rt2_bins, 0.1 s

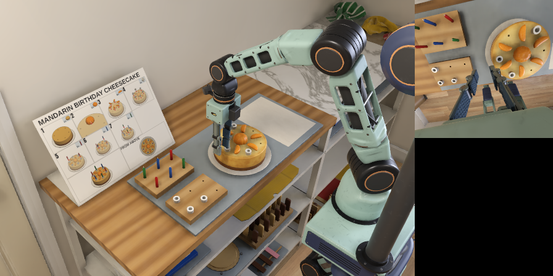R 462 86 145, 0 0 -100, 8 -100 0, 34. Base. Camera -165 855 1016, 51 -57 -65, -74 -67 1

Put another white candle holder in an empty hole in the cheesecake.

0 122 144 127 128 127 125 191 128 128 128
